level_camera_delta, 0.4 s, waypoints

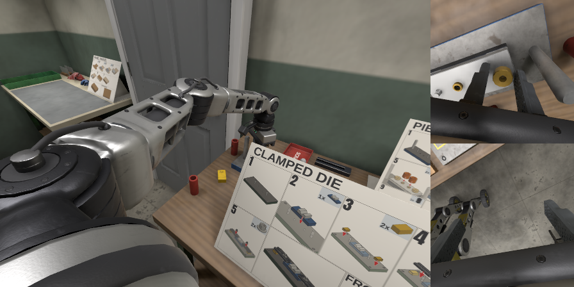R 493 154 -286, 0 100 0, 62 0 -79, 110. L 162 448 556, 0 100 0, -29 0 96, 34. Base. Head 52 36. Camera 523, 0 58 81, 100 0 0

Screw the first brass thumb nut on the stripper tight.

R500500500 L500500500500504500466 E495499
